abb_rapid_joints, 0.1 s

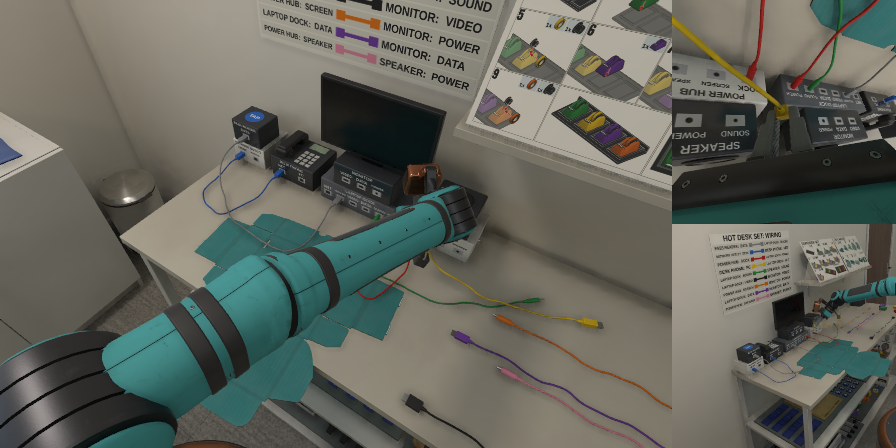R joints 6 5 103 42 51 -72, 800 37 934, 47 47 -75, -70 71 0, 14. Camera 226 -213 1555, 53 43 -73, 66 -76 3
MoveAbsJ [6.1,5.2,102.5,41.6,51.2,-71.6], vmax, fine, tool0;
g_MoveTo 13.8;

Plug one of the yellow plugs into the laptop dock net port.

MoveAbsJ [-3.5,1.2,108.0,34.9,36.1,-51.6], vmax, fine, tool0;
g_MoveTo 0.4;
